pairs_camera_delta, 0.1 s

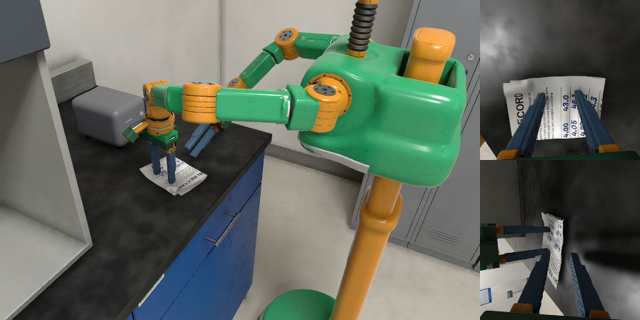R -132 -30 1049, -56 78 -29, 28 50 82, 30. L -196 36 983, -5 82 58, -78 -39 49, 45. Camera 610, 4 -82 -57

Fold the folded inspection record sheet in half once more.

R: position x=-8 y=-1 z=-1 rotation rx=+3.7 ry=+1.6 rz=-3.0 | L: position x=+0 y=+1 z=+0 rotation rx=+0.0 ry=+0.0 rz=+0.0
